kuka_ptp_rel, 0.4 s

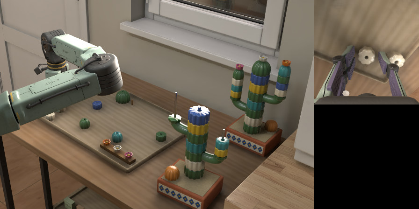R joints 30 101 -92 109 -80 85 -36, 653 200 37, 0 0 -100, -90 -43 0, 49. Torso joints 583. Base. Camera -208 -955 860, 67 54 -50, 64 -77 3

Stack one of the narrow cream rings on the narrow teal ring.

PTP_REL {A1 -0.10, A2 -0.31, A3 -0.45, A4 -0.05, A5 -0.34, A6 -0.27, A7 -0.04}
GRIP(27.7)
